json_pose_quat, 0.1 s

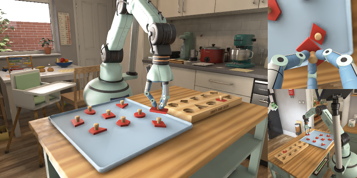R 550 -152 985, 0 -1 -100, 69 72 -1, 13, tips 0 -14 146, 13 8 147, -13 7 147. Base. Camera 1022 -637 1224, -76 59 -26, 61 79 0
{"arm": {"position": [0.550, -0.152, 0.985], "rotation": [0.001, 0.375, 0.927, -0.004], "gripper": 0.013, "thumb": [0.000, -0.014, 0.146], "index": [0.013, 0.008, 0.147], "middle": [-0.013, 0.007, 0.147]}, "base": [0.000, 0.000, 0.000]}

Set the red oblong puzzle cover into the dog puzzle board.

{"arm": {"position": [0.553, -0.101, 0.986], "rotation": [0.002, 0.326, 0.946, 0.001], "gripper": 0.000, "thumb": [0.000, -0.003, 0.141], "index": [-0.001, -0.001, 0.138], "middle": [0.002, -0.001, 0.139]}}
